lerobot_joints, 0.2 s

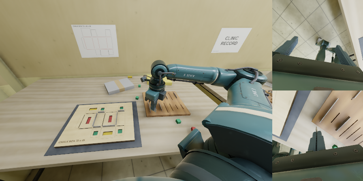R joints 98 80 -91 129 -85 95 31, 334 -318 84, 0 0 -100, 31 -95 0, 1. L joints 75 80 -58 118 -84 106 -124, 360 369 127, 0 0 -100, 30 -95 0, 110. Torso joints 332. Base. Head -34 35. Camera 102 -50 428, 68 -46 -57, -56 -83 0
{"right_j1.pos": 97.7, "right_j2.pos": 79.6, "right_j3.pos": -90.6, "right_j4.pos": 128.7, "right_j5.pos": -84.5, "right_j6.pos": 94.8, "right_j7.pos": 31.0, "right_grip.pos": 1, "left_j1.pos": 74.9, "left_j2.pos": 79.8, "left_j3.pos": -57.9, "left_j4.pos": 118.0, "left_j5.pos": -84.4, "left_j6.pos": 106.4, "left_j7.pos": -124.5, "left_grip.pos": 100, "t1.pos": 331.8, "forward.pos": 0.0, "left.pos": 0.0, "turn_left.pos": 0.0, "pan.pos": -34.3, "tilt.pos": 34.5}

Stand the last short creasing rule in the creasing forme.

{"right_j1.pos": 100.0, "right_j2.pos": 65.6, "right_j3.pos": -93.0, "right_j4.pos": 127.7, "right_j5.pos": -83.0, "right_j6.pos": 92.6, "right_j7.pos": 27.9, "right_grip.pos": 0, "left_j1.pos": 74.9, "left_j2.pos": 79.8, "left_j3.pos": -57.9, "left_j4.pos": 118.0, "left_j5.pos": -84.3, "left_j6.pos": 106.4, "left_j7.pos": -124.5, "left_grip.pos": 100, "t1.pos": 331.5, "forward.pos": -0.1, "left.pos": -0.1, "turn_left.pos": 0.0, "pan.pos": -34.3, "tilt.pos": 34.5}
